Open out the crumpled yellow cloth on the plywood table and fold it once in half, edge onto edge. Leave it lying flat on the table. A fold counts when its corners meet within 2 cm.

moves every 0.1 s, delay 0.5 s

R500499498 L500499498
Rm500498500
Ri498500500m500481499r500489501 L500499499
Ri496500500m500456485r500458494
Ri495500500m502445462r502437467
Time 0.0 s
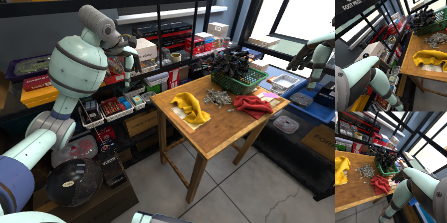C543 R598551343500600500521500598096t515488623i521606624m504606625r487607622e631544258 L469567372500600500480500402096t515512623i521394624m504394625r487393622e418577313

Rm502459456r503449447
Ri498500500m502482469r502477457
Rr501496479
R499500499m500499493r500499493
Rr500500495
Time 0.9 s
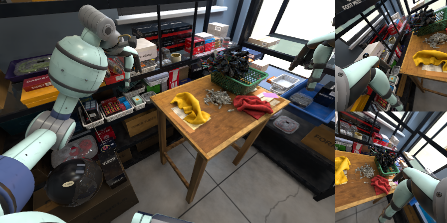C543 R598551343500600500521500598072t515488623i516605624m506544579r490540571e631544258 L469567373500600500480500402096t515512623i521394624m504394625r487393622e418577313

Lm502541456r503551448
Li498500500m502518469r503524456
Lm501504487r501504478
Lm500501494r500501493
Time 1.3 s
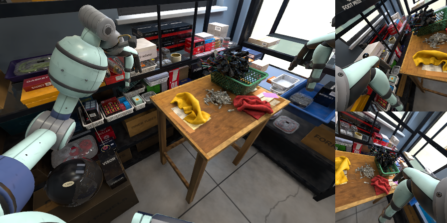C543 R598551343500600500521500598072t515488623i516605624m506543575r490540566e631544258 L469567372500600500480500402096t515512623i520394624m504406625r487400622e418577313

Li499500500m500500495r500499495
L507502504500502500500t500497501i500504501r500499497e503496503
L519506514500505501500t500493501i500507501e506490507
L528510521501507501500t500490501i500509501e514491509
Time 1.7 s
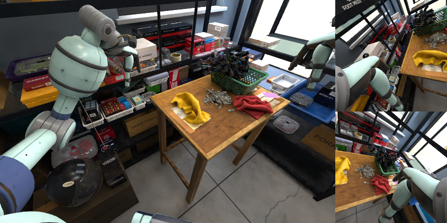C543 R598551343500600500521500598072t515488623i516605624m506543575r490540566e631544258 L469567372500600500480500402072t515512623i516396624m506456582r490460575e418577313

L532513523501508501500t500489500i500510500
L532516523501509501500t500490500i500510500
L531517522501509500500t500489500i500510500
L531520522501508500500t500489500i500510500
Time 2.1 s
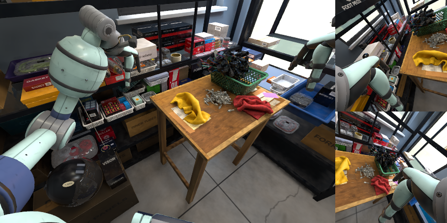C543 R598551343500600500521500598072t515488623i516605624m506543575r490540566e631544258 L471568374500600500478500402069t515511623i515397625m506456574r490460566e419576314

L531523523501507501500t500489500i500511500
L532527523501508501500t500489500i500511500
L531529522501508500500t500490500i500511500
L530533521501507500500t500491500i500505500
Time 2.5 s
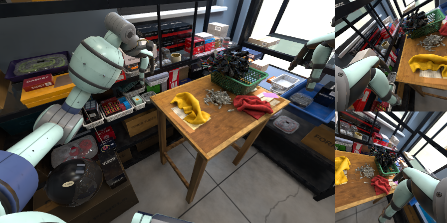C543 R598551343500600500521500598072t515488623i516605624m506543575r490540566e631544258 L482573383498600500468500405052t515499624i515409625m506456574r490460566e424574317

L529535520501506500500t500493500i500504500
L526536518501505500500t500498500i500504500
L521536514502505500500t500501500i499500500
L516533511502504500500t500494499i500507499m500500499r500500499
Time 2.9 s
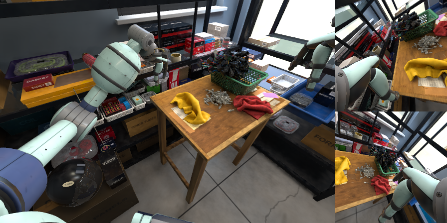C543 R598551343500600500521500598072t515488623i516605624m506543575r490540566e631544258 L495582393496600501458499409032t515486624i515422625m506456574r490460566e435574319

L512530507t500499500i500501500m500500501r500501500
L508521504501501500500t500497500i500503500m500501500r500500499
Lt501492498i501508498m500500498r500500498
L501500498t500501500i500499500m500499500r500499500
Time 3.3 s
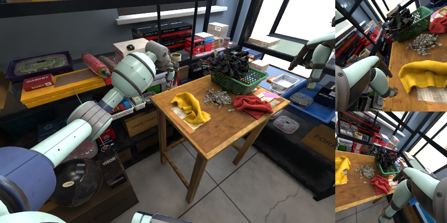C543 R598551343500600500521500598072t515488623i516605624m506543575r490540566e631544258 L507597402496600501450499414019t515477624i515429625m506456574r490460566e446574319

Lm500500501r500500501
Lt499505501i499495501m500500502
hold
hold
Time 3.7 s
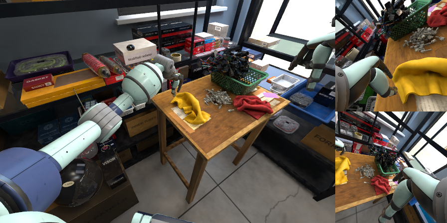C543 R598551343500600500521500598072t515488623i516605624m506543575r490540566e631544258 L512610407495600503446500416015t515474624i515432625m506457574r490460566e452575318

L499498497
hold
hold
L499501497
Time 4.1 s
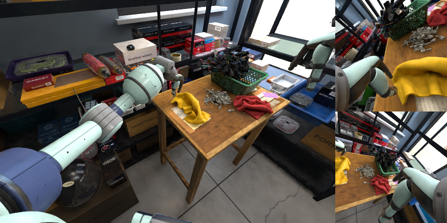C543 R598551343500600500521500598072t515488623i516605624m506543575r490540566e631544258 L512610407495600503446500416016t515475624i515431625m506457574r490460566e452575318

L498512497
L496524497
L496527497
L498521498
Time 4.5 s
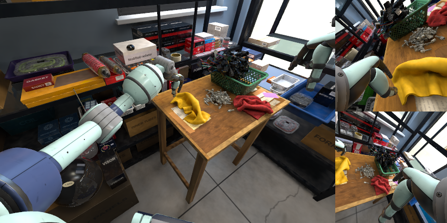C543 R598551343500600500521500598072t515488623i516605624m506543575r490540566e631544258 L512609407496600503446500416017t515475624i515431625m506456574r490460566e452575318

L498514497
R500500500 L498514497t500496500i500501500m500500499
Lt501492499i501506499m500500497r500500497
Lt501490499i501507499
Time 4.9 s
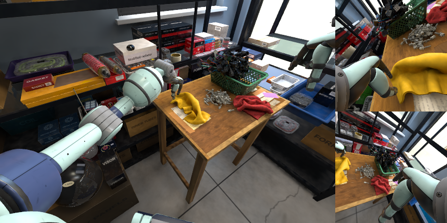C543 R598551343500600500521500598072t515488623i516605624m506543575r490540566e631544258 L512615406495600503446500416017t515475624i515431625m506456574r490460566e452577317

R498500501500501500500t500502500i500499500 L498513497t502487498i502509498m500500497r500500497
R487502504502507502500t500505501i500495501 L497509497t503479494i502516495m500500497r500500497
R475504507503513504500t500508501i500492501 L498504498t504473490i503522491m500500497r500500497
R467507509504517504500t500509501i500491501 L498502498t504477491i503519492m500500497r500500497
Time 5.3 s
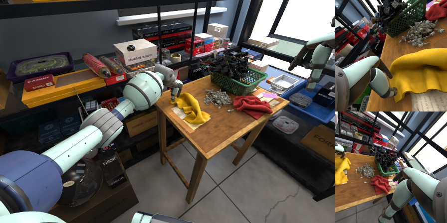C543 R598551344500600500521500598072t515488623i516605624m506543575r490540566e631544259 L512617407496600504446501416017t514476624i515433625m506456574r490460566e452578318

R466507508504518504500t500510501i500490501 Lt503480492i503517493m500500497r500500497
R466509506504517505500t500511500i500490500 Lt503479492m500500497
R466512506505517505500t500511500i500489500e480504525 Lt503479491i503518492m500500497r500499498
R465516507505517505500t500511500i500489500e480500523 Lt502478491i500519491m500500497r500499498
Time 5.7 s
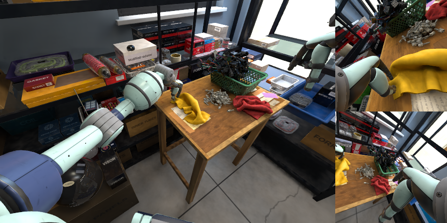C543 R595551344498600502528499596067t515491624i516602625m506543575r490540566e630545262 L511618407495600503446500416000t514463621i517445622m507456570r490460562e452578317

R465518507504517505500t500510500i500489500e481494522 Lt502478490i500520490m500499498
R465520507504517505500t500510500i500489500e478491523 Lt503477490i502521490m500499498r500499499
R465525507503517504500t500509500i500495500e477494523 L498501498m500499499
R465524508504516504500t500503500i500495500e474488524 L494493500500502500500r500499499
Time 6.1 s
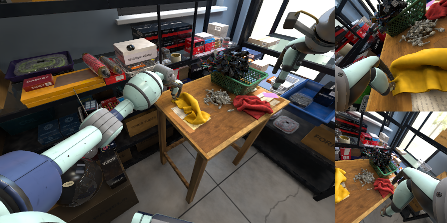C543 R581555348493599508551496586047t515504625i516589625m506543575r490540566e623546271 L511617407496600503446500416000t516462622i521445622m507456566r490460558e452579317

R465529507504516504500t500502500i499497500e473488523 L488486501501503500500t503476490i502522490r499499499e505494504
R465529507504516505500e470488523 L480479503503505500500t503476489e491490506
R465529506504515505500t500508499i500492499m500500498r500500499e466487523 L477477504505507499500t504475489i503523489r500499500
R467533505503514504500t500502500i500499500m501500500r501500500e463493523 L470481507506508500500t503474488i503523488
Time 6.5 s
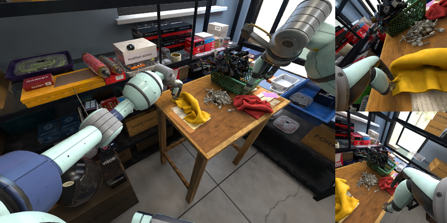C543 R568562351490598515569496573030t515515625i516577625m506543575r490540566e617543277 L512617407496600503446501416000t515461622i519445623m507456563r490458557e452579317

R469534506503512503500i500501500r500500501e464506521 L470487506506509500500
R474533505503510503500m500500501r500500501e469517517 L470491507506509500500t504473488
R479534503502508503500t500499500 L472497505505509500500i504524488
R483529503502507502500 L483497503
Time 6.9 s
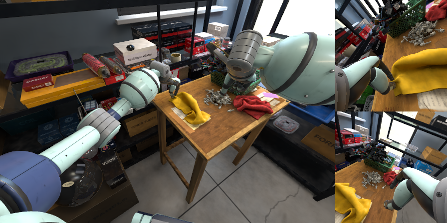C543 R552576356489596524585497552023t515520625i515572625m506543574r490540566e603536288 L506612408496600506442502419000t515462623i518446623m507455563r489457556e445578318

R486524502502505501500 L493496500
R491515500501503501500
Lt504473487i504525487
hold
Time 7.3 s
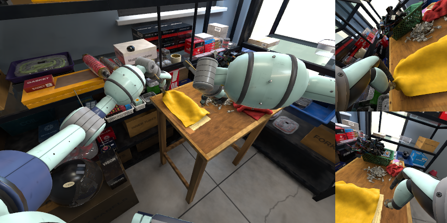C543 R540591359489595530593499537021t515522625i515572625m507543574r490540566e592540295 L494608412497599515432509427000t515462623i517445624m507455563r490457556e436578317

hold
L500499498501500500500
R500499498
R500498497
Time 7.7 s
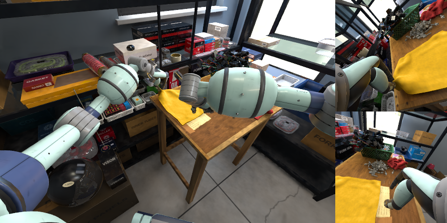C543 R535599360490594533595500531021t515522624i515572625m506543574r490540566e586545296 L491607413498599517430510430000t515462623i517445624m507455563r490457556e435577317

hold
hold
hold
hold
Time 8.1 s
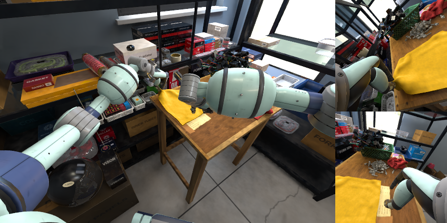C543 R535599360489594533595500531021t515522624i515572625m506543574r490540566e587545296 L491607413498598517430511430000t515462623i517445624m507455563r490457556e435578317

hold
hold
hold
hold
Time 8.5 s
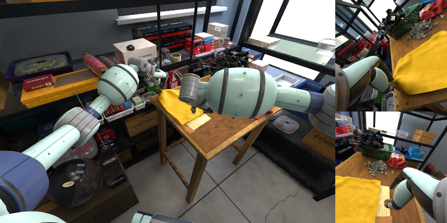C543 R535599360489594533595500531021t515522624i515572625m506543574r490540566e587544296 L491607413498598517430511430000t515462623i517445624m507455563r490457556e435578317

hold
hold
hold
hold
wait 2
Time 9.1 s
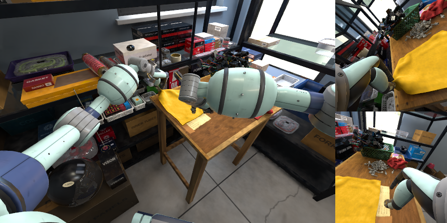C543 R535599360489594533595500531021t515522624i515572625m506543574r490540566e587544296 L491607413498598517430511430000t515462623i517445624m507455563r490457556e435578317

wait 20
R491503504500493500500t500501500i500499500
R483507509500485500500
R479513512500482500500
R480518512500483500500
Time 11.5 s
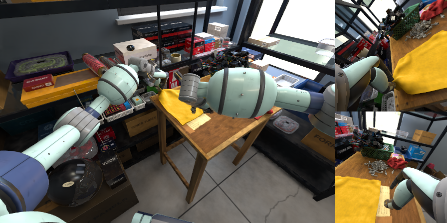C543 R535599360489594533595500531021t515522624i515572625m506543574r490540566e587544296 L491607413498598517430511430000t515462623i517446624m507455563r490457556e435578317

R483523508500486500500
R488525505501489500500
R494525502
R498524500500498501500
